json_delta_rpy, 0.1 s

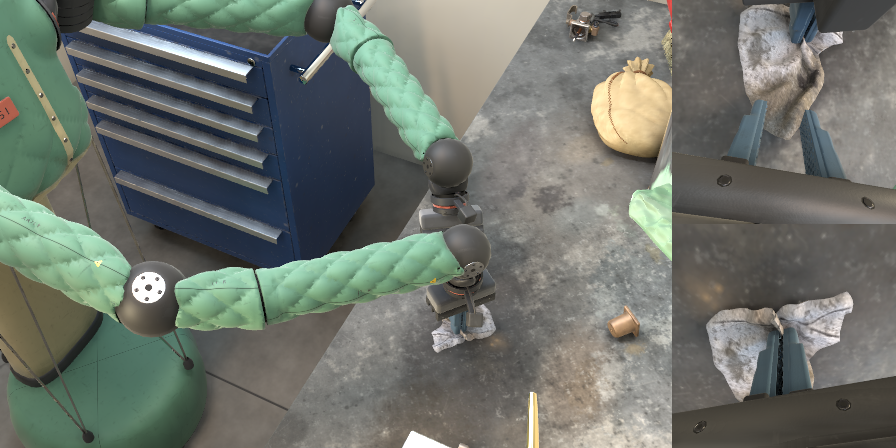R 987 114 14, 0 -1 -100, -63 -78 1, 2. L 938 201 43, 28 -45 -85, -85 -53 0, 32. Camera 1302 -731 1310, -37 56 -75, 87 48 -7

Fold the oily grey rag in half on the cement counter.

{"right": {"position": {"x": 0.0, "y": 0.1, "z": 0.0}, "grip": 0.00}, "left": {"position": {"x": 0.4, "y": -1.1, "z": -7.3}, "grip": 0.35}}
